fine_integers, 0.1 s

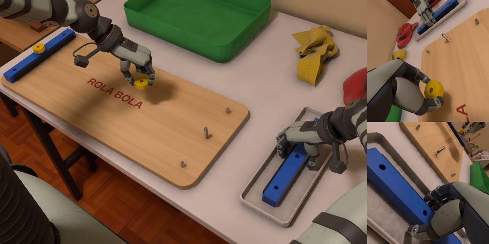R 550 -100 783, 0 0 -100, -1 100 0, 50, tips 13 8 105, 17 70 106, 3 70 105, -10 71 102. L 488 281 867, 0 0 -100, -54 84 0, 17, tips 11 -20 104, 12 -60 105, 5 -38 53, -9 -36 47. Base. Camera 39 -258 1485, 49 45 -75, 61 -79 -8
55043,-10047,78325,141,-31393,-1,4957,1258,823,10454,1747,7044,10560,306,7036,10540,-1017,7097,10244,48798,28053,86727,8865,-30133,31,1676,1148,-1977,10421,1204,-6005,10546,508,-3820,5268,-858,-3569,4722,0,0,0

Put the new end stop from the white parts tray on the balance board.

55047,-10034,78339,133,-31392,2,4329,1258,1223,10454,1747,6694,10560,306,6586,10540,-1017,6697,10244,48805,28057,86733,8868,-30130,43,187,1232,-3443,10038,1428,-4517,10140,509,-3829,5270,-856,-3572,4714,-1,4,0
